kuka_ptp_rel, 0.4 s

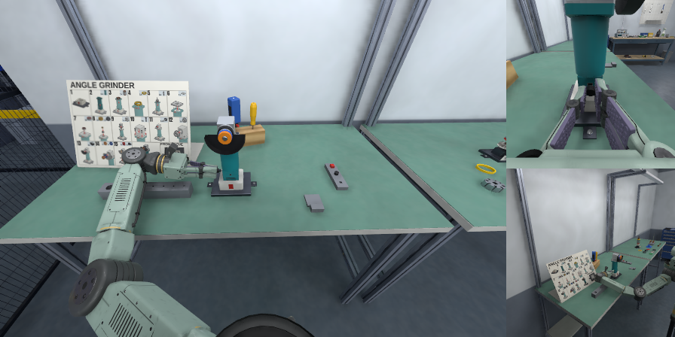R joints -76 71 65 66 37 99 79, 710 227 75, 18 -97 -18, -98 -18 -1, 14. Torso joints 621. Base. Head 9 39. Camera 241 13 482, 77 12 -63, 15 -99 0

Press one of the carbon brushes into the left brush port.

PTP_REL {A1 0.49, A2 0.26, A3 -0.05, A4 -0.57, A5 -0.21, A6 0.35, A7 -0.21}
GRIP(0.0)
